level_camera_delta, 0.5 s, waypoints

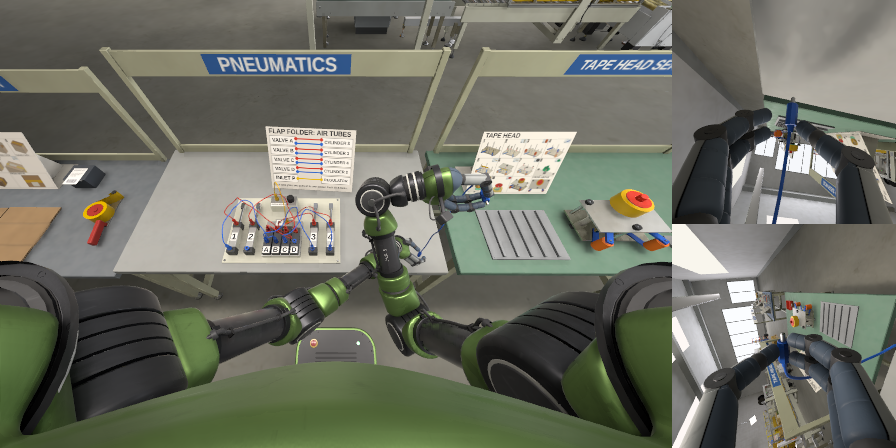R 316 393 295, 95 30 0, -30 95 -1, 7, tips 0 -13 145, 12 12 146, -12 11 147. L 335 850 349, 81 59 0, -8 11 99, 27, tips 0 22 145, 12 -22 146, -12 -21 147. Base. Head 0 60. Camera 937, 0 87 50, 100 0 0

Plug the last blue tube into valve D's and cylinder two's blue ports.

R499500499500500500493t500515494i500488495m500486494 L512508499500500500501t500500500i500499500m500499500 B500500500
